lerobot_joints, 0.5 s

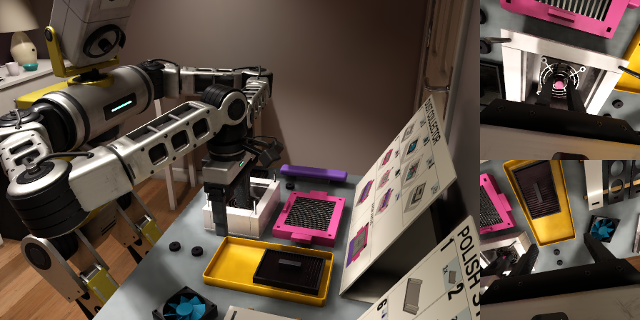R joints 91 39 -78 100 -87 102 -119, 445 -158 944, 0 0 -100, 1 -100 0, 88. L joints 84 26 -87 109 -95 92 84, 381 51 851, 0 0 -100, 2 -100 0, 26. Torso joints 327. Base. Camera 710 -734 1351, -35 83 -43, 93 36 -6
{"right_j1.pos": 91.3, "right_j2.pos": 39.3, "right_j3.pos": -78.0, "right_j4.pos": 100.3, "right_j5.pos": -86.7, "right_j6.pos": 102.3, "right_j7.pos": -119.2, "right_grip.pos": 80, "left_j1.pos": 83.9, "left_j2.pos": 25.8, "left_j3.pos": -87.3, "left_j4.pos": 109.1, "left_j5.pos": -95.4, "left_j6.pos": 91.8, "left_j7.pos": 83.9, "left_grip.pos": 23, "t1.pos": 326.8, "forward.pos": 0.0, "left.pos": 0.0, "turn_left.pos": 0.0}

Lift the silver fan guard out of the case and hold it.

{"right_j1.pos": 91.3, "right_j2.pos": 39.3, "right_j3.pos": -78.0, "right_j4.pos": 100.3, "right_j5.pos": -86.7, "right_j6.pos": 102.3, "right_j7.pos": -119.2, "right_grip.pos": 80, "left_j1.pos": 83.7, "left_j2.pos": 25.8, "left_j3.pos": -87.5, "left_j4.pos": 109.0, "left_j5.pos": -95.7, "left_j6.pos": 91.6, "left_j7.pos": 83.9, "left_grip.pos": 18, "t1.pos": 326.8, "forward.pos": -0.1, "left.pos": 0.0, "turn_left.pos": 0.0}
